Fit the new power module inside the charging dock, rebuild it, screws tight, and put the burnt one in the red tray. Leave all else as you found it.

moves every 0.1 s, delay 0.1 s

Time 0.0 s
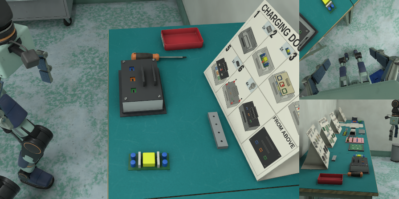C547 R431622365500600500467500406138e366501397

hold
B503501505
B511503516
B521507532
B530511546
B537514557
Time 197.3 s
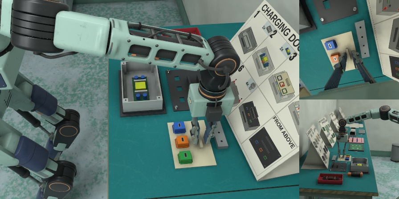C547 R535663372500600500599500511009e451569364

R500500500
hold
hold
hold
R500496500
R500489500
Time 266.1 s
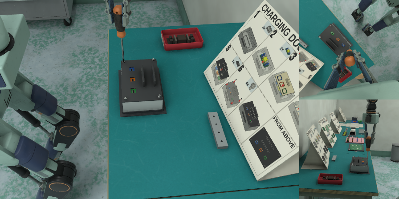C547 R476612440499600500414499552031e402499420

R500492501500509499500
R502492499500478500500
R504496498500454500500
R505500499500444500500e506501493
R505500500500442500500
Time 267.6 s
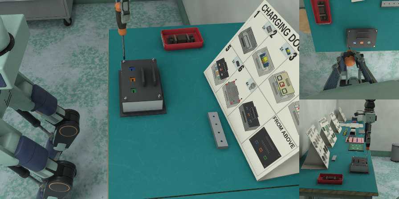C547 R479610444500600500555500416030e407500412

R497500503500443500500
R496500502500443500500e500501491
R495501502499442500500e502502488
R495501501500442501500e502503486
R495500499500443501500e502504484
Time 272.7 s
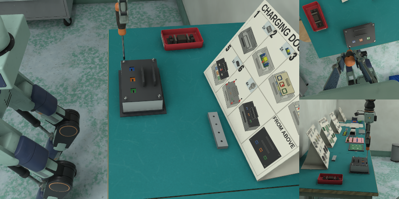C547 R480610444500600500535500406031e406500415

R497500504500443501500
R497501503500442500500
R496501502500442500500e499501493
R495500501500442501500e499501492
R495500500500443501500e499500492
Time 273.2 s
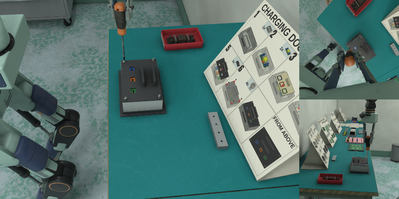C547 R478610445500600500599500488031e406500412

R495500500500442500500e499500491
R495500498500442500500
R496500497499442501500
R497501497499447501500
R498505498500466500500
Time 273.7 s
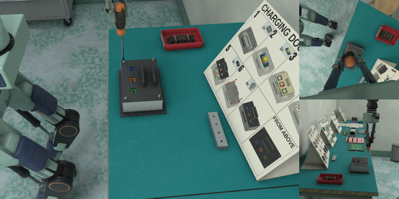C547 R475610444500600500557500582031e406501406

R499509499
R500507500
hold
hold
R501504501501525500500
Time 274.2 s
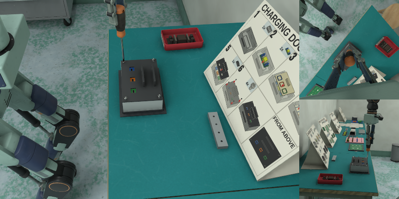C547 R475612444500600500548500588031e407501405

R503504503501550500500
R504504504500558500500
R504504504500558500500
R504503502501559499500
R505503501501560499500
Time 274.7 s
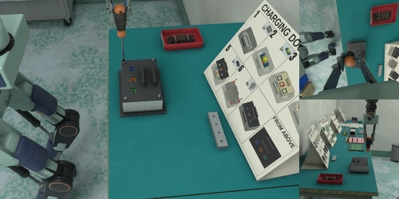C547 R477612445500600499600500504030e407500412

R505503500501559499500
R505503499501558499500
R504503499501552499500
R504503498501545499500
R503503498501542499500
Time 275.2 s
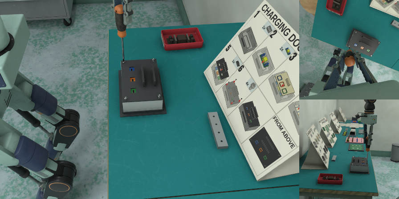C547 R479612444499600499558500419031e408500415

R502503497501542498500
R502503497501542498500e497499501
R502503497501541498500
R501503497501542499500
R500503498500542498500
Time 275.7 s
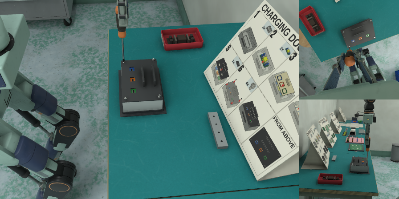C547 R480612442499600500485499401031e408500416

R500503498500542498500
R500503497501541499500
R499503497501541499500
R498503498500542498500
R497503499500542498500
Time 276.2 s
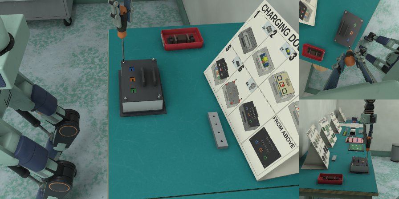C547 R479612440499600500420499439031e406500419

R498503499500542499500
R498503499500543499500
R497503499500542499500
R498503500500531498500
R499503500500521499500
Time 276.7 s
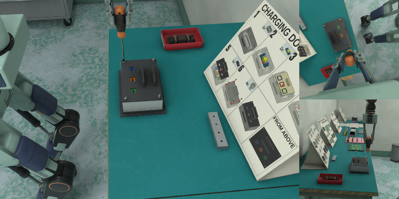C547 R477612440499600500400499504031e403499420

R500503500500517499500
R501500500500497500500
hold
hold
hold
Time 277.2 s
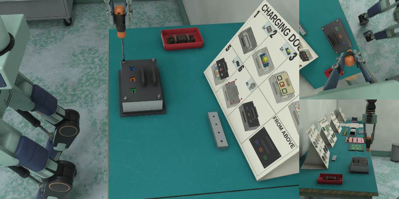C547 R477612440499600500400499506031e403499420

hold
R500495500
R500489500500498500500
R502487498500489500500
R505489496500477500500
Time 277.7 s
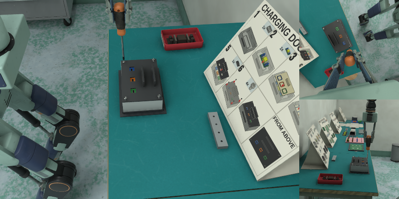C547 R477609440499600500400499499031e402499420

R509487493500463500500
R511484491500452500500
R514486488500447500500
R516493486500447500500
R518497483500447500500
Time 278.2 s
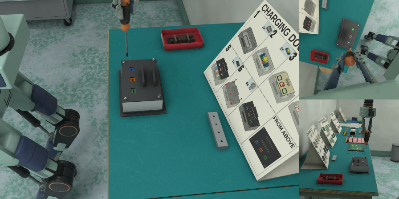C547 R484602434500600500437500422031e404499419

R518499482500446501500
R517500483499446500500e515505486
R516501483499446500500
R515500482500446500500
R514500482500445500500
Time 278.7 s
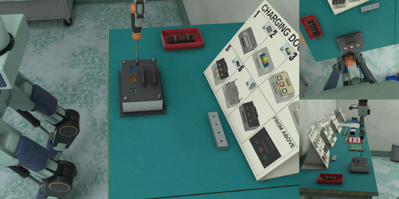C547 R494602425500600500534500406031e412502411

R513500481500446500500
R513500480499446500500
R513500480499446500500
R512500479500445500500
R510503479500446501500e509509477
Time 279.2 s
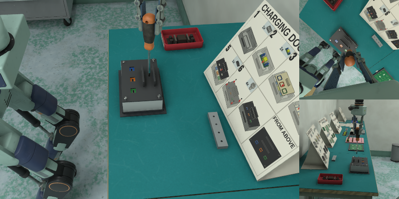C547 R501602414500600500598500482031e417505403

R509506480499447501500e509511476
R508512482499450500500
R506516485500453500500
R503514491500469500500
R502509496500484500500
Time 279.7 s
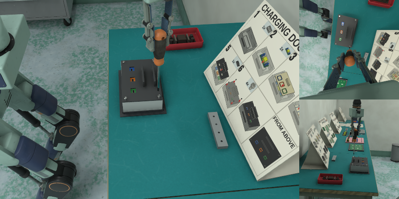C547 R505608405500600500578500562031e422511392

R500503499500494500500
hold
hold
hold
hold
R500504500
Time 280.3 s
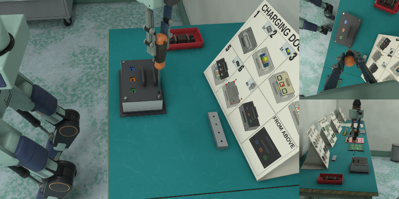C547 R505609405500600500575500566031e422511391

R500508501
R500506501
hold
R500500500
hold
R500500500500503500500
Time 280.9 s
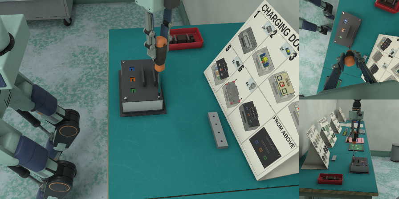C547 R505611405500600500575500566031e423512391

R502500501500524500500
R504501502500547500500
R504501502500556500500
R504500501500557499500
R504500500500557499500
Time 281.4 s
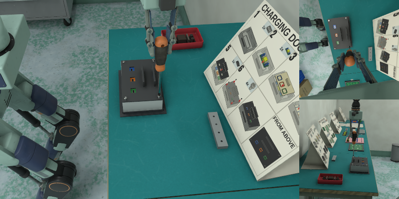C547 R506611405500600500600500503031e424510397

R504500500500558500500
R503500499500559500500
R502500498500558499500e503499507
R502500497501558499500
R502501497501557500500
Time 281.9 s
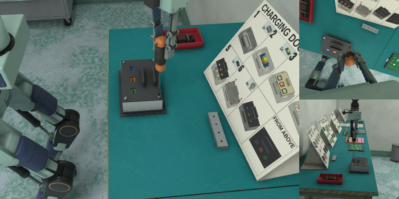C547 R508611404501600499547499412031e426509403

R501501497501557500500
R500502497501558500500
R499502497501558499500
R498502498501558499500
R497503499501558499500
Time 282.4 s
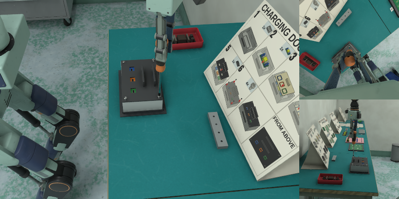C547 R508612402500600499442499418031e427509409

R497503499501557499500
R497503499502558499500
R496503500501558499500
R496503501501558499500
R496503502501558499500
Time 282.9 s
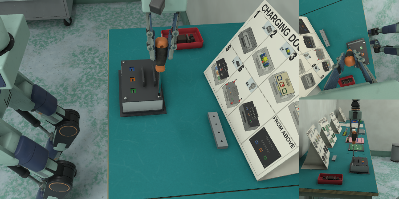C547 R506612401500600499401500514031e426508414

R497503503501558499500e498499506
R497502504501554500500
R498497502501533500500
R499493501501508500500
R501492500501478500500
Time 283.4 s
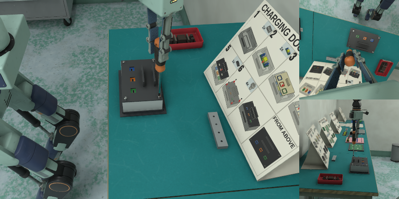C547 R505611402500600500445500583031e424507417

R504496498500454500500
R504499498499444501500
R504500499499442501500
R504501500500443500500
R504501500500442500500
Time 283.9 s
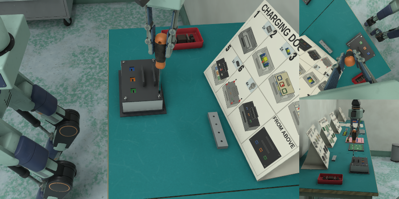C547 R507609402500600499400500508031e425508413

R504500501500443500500
R503499502500443500500e501502488
R503500503500442501500
R502500502500443501500
R501500504500442501500
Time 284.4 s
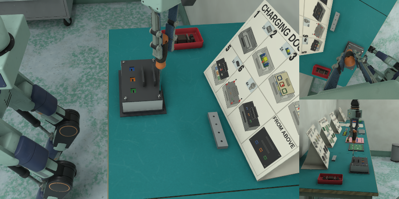C547 R509610403500600500448500415031e426509408

R500500504500442500500
R499500504500442500500
R498501503500443501500
R498500503500442501500e499502487
R497500503500441501500
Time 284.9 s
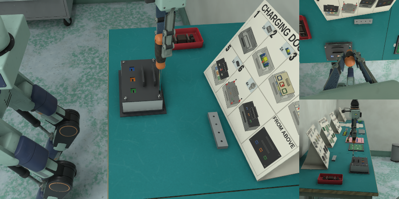C547 R508610405500600500553500415031e425509402

R496500502500442500500
R496500502500442500500
R496500500500442501500
R496501499500442501500
R497501498500443501500e497504484
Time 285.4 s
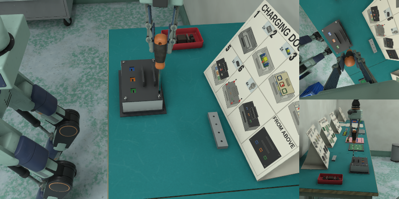C547 R506610405500600500600500510031e423510396

R497500498500446500500
R498504499500467500500
R499507500500488500500
R500505500
R500505500
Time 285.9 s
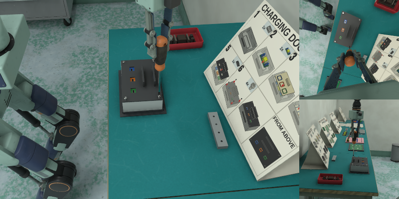C547 R505611405500600500574500567031e423511392

hold
hold
R500498500
R500493500
R501493499
R500499499
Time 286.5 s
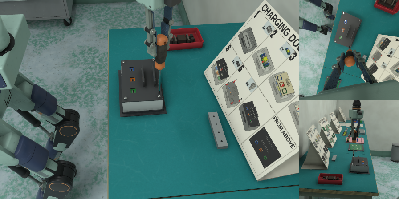C547 R505609405500600500575500567031e422511392

R500503499
R500503500
R500505500
R500507500
R500505500
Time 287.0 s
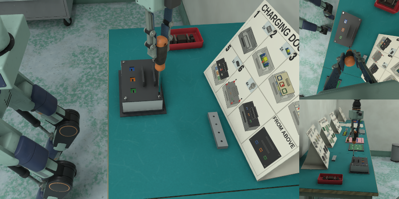C547 R505611404500600500575500566031e423511392

hold
hold
R502502501500524500500
R503502502500549500500
R503502502500557499500
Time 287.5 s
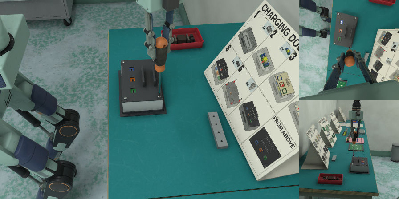C547 R506612405500600500593500536030e424511395

R503502501500558499500
R503502500501559499500
R503502500501559500500
R503502500501559500500e505500508
R503502500501558500500
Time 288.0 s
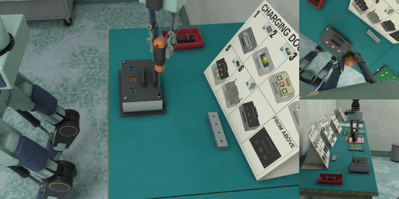C547 R507612405500600499574499433030e425509402

R502502499501559500500
R501502499501559500500
R501502498501559499500
R500503498501558499500
R500503498502559499500
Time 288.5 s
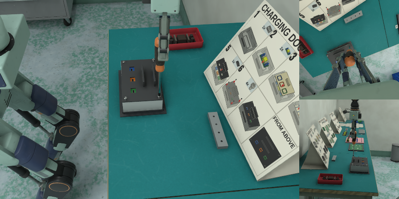C547 R508612403500600499473499404030e426509408

R499503499502558499500
R499503500501558499500
R498504500501559499500
R498504500502559499500
R498504500502559499500e499499504
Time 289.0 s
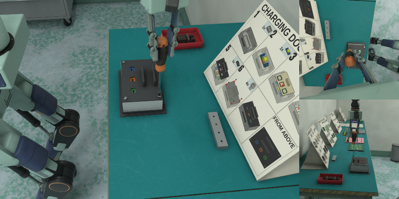C547 R507612401500600499402500481031e426508413

R498504502501558499500
R497504502501558499500
R497504503501559498500
R498503503501555499500
R499498502501534500500
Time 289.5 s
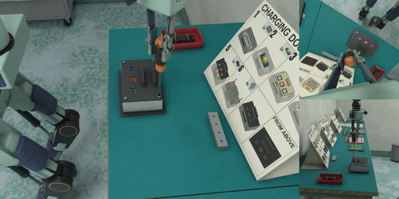C547 R505612402500600499437501578031e426507418

R500493501501508500500
R501492501501478500500
R503496499500454500500
R504500498500444500500
R503500500500443500500
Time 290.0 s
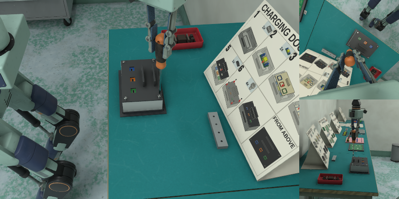C547 R506610402500600500408500540031e425507416

R502500500500442500500
R503500501500443500500
R503500501500442501500e501502488
R502500502500443501500
R502500502500442500500
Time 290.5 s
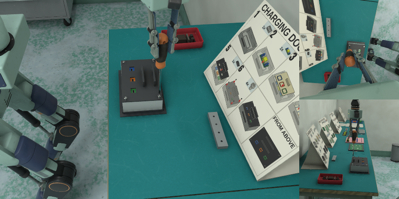C547 R508610403500600500423500436031e426508410

R501500502500443500500
R500500503500442500500
R500500503500442500500
R500500503500442501500
R499501502499443501500
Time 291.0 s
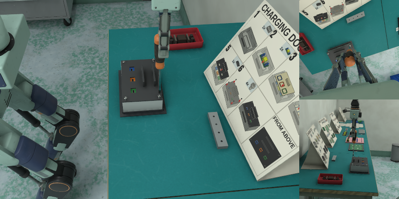C547 R508610404500600500523500403031e425509406

R498501502500443500500e497501488
R497500502500442500500
R497499501500442501500
R497500501500442501500
R497501500500442501500
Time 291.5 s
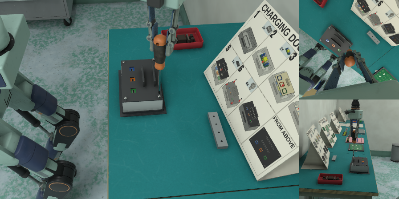C547 R507610405500600500597500477031e424509400

R497501499500443501500e497503485
R497500498500442500500
R498500498500446500500
R499505499500467500500
R500509500500488501500
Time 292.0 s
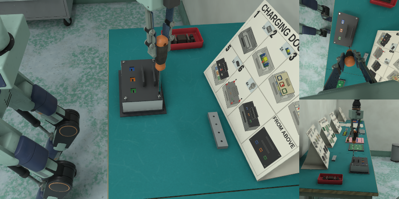C547 R505611404500600500576500565031e423511393

R500507500500498500500
hold
hold
hold
R501504501500525500500
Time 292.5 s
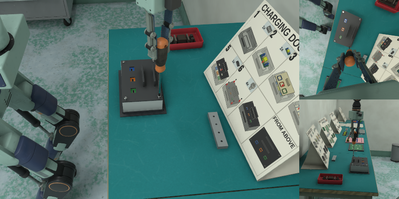C547 R505612404500600500574500567031e423511393

R502504501500550500500
R503504502500558500500
R503504501501559499500
R502504501501559499500
R503504501501559499500
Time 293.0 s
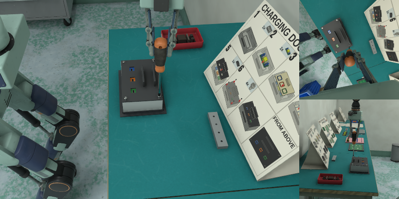C547 R507612404501600500596499471030e424509400

R503504500501559500500
R503504499501560500500
R502504499501560499500e502500507
R501504499501559499500
R501504499501559499500
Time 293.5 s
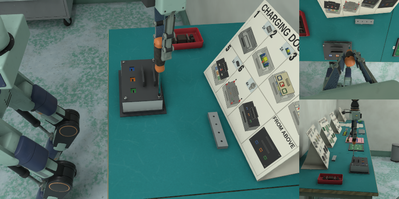C547 R508612403500600499517499401031e426509406

R500504499501559499500
R500504499501559499500
R499504499502560499500
R499504500502559499500
R499504500501559499500
